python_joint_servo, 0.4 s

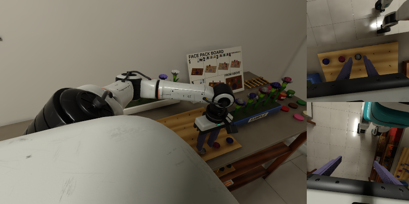R joints 99 42 -62 119 -65 115 -95, 331 -169 373, 0 0 -100, 0 100 0, 128. L joints 42 59 -50 100 -112 91 -58, 437 351 65, 0 0 -100, -100 1 0, 43. Torso joints 402. Base. Head 69 39. Camera 101 80 602, 28 72 -63, 93 -36 0
right.servo_j([1.735, 0.729, -1.085, 2.077, -1.141, 2.012, -1.665])
right.gripper.move(0.128)
left.servo_j([0.738, 1.031, -0.874, 1.753, -1.962, 1.585, -1.004])
left.gripper.move(0.043)
torso.move(0.402)
base.move(0.000, 0.000, 0.000)
head.move(1.201, 0.680)

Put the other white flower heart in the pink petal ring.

left.servo_j([0.720, 1.028, -0.881, 1.739, -1.975, 1.556, -1.013])
